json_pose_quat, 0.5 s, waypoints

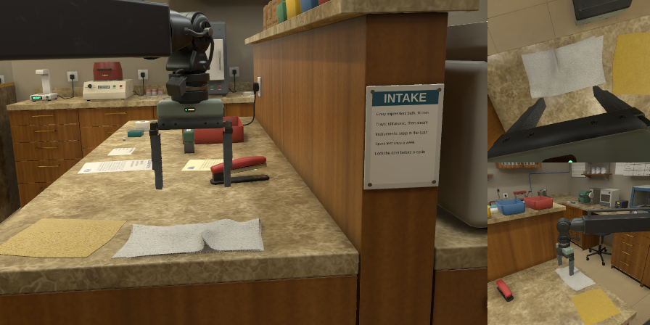R 488 729 990, -1 0 -100, -100 0 1, 110. Camera 523 -134 1207, 6 98 -21, 100 -7 -3
{"arm": {"position": [0.488, 0.729, 0.990], "rotation": [0.003, 0.707, -0.707, -0.003], "gripper": 0.110}}

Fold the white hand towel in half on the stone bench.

{"arm": {"position": [0.488, 0.729, 0.931], "rotation": [0.002, 0.707, -0.708, -0.003]}}
